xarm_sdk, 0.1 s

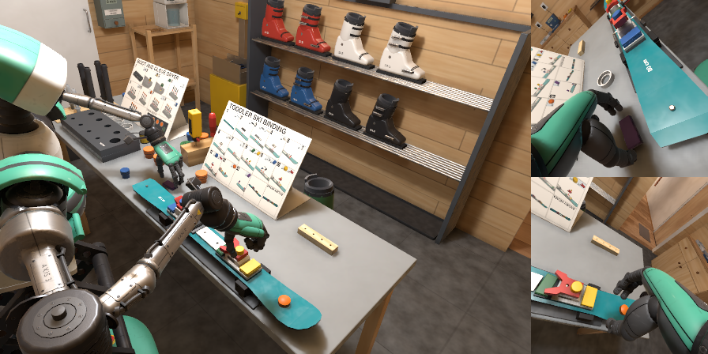R 432 -297 177, 1 1 -100, 100 1 1, 41, tips 15 19 124, 24 74 126, 6 75 125, -10 41 66, -21 39 59. L 422 283 35, 1 1 -100, -39 92 0, 70, tips 15 -5 124, 23 -90 125, 6 -90 125, -10 -40 66, -21 -39 60. Base. Camera 121 -866 817, 45 71 -55, 86 -50 5
right.set_servo_cartesian([431.8, -297.0, 176.9, 179.2, -0.5, 90.4])
right.set_gripper_position(361)
right.move_thumb(14.7, 18.8, 124.3)
right.move_index(24.1, 74.4, 125.6)
right.move_middle(5.8, 74.6, 125.4)
right.move_ring(-9.8, 40.5, 66.2)
right.move_little(-21.5, 39.3, 59.4)
left.set_servo_cartesian([421.6, 282.8, 34.9, 179.9, 0.7, -156.8])
left.set_gripper_position(619)
left.move_thumb(15.1, -5.2, 124.5)
left.move_index(23.5, -89.9, 125.3)
left.move_middle(5.9, -90.3, 125.2)
left.move_ring(-9.9, -40.4, 66.1)
left.move_little(-20.9, -38.8, 59.7)
base.move(0.0, 0.0, 0.0)

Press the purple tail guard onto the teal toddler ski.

right.set_gripper_position(362)
right.move_middle(5.7, 74.2, 125.4)
right.move_ring(-9.9, 40.5, 65.4)
right.move_little(-21.3, 39.3, 59.5)
left.set_servo_cartesian([421.0, 282.4, 33.8, 179.9, 0.4, -156.6])
left.set_gripper_position(603)
left.move_index(23.4, -88.2, 125.3)
left.move_middle(5.9, -89.1, 125.2)
left.move_ring(-10.0, -40.5, 66.0)
left.move_little(-21.3, -39.3, 59.6)
base.move(0.0, 0.2, 0.0)
